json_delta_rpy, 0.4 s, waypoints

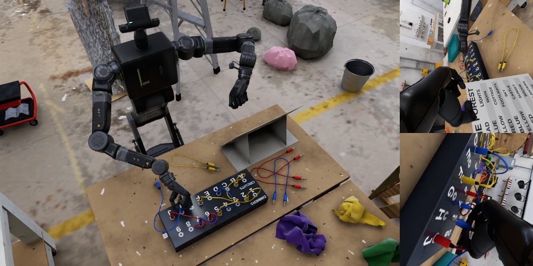R 678 -162 111, 72 -47 -51, 50 86 -9, 1, tips 19 37 106, 18 61 107, 6 45 63, -11 43 56, -22 42 51. L 433 301 334, 42 10 -90, -25 97 -1, 16, tips 17 -25 106, 17 -69 108, 7 -44 74, -10 -40 66, -21 -39 59. Base. Camera 1244 -332 1365, -57 29 -77, 48 88 -3

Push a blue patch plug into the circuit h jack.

{"right": {"position": {"x": -1.3, "y": 0.7, "z": 9.9}, "rotation": {"roll": 0.0, "pitch": 0.3, "yaw": 0.0}, "grip": 0.00, "thumb": {"thumb_x": 2.9, "thumb_y": 15.9, "thumb_z": -9.0}, "index": {"index_x": 2.9, "index_y": -15.1, "index_z": -9.1}, "middle": {"middle_x": 0.0, "middle_y": -0.3, "middle_z": 0.1}, "ring": {"ring_x": -0.2, "ring_y": 0.3, "ring_z": -0.3}, "little": {"little_x": 0.4, "little_y": 0.0, "little_z": 0.0}}, "left": {"position": {"x": 0.3, "y": 0.0, "z": 0.0}, "thumb": {"thumb_x": 0.1, "thumb_y": 1.0, "thumb_z": 0.7}, "index": {"index_x": -0.1, "index_y": 0.1, "index_z": 0.0}, "middle": {"middle_x": 0.0, "middle_y": 0.0, "middle_z": 0.1}, "ring": {"ring_x": -0.1, "ring_y": -0.3, "ring_z": -0.8}, "little": {"little_x": 0.2, "little_y": 0.0, "little_z": 0.1}}, "base": {"forward": 0.1, "left": -0.1, "turn_left": 0.0}}
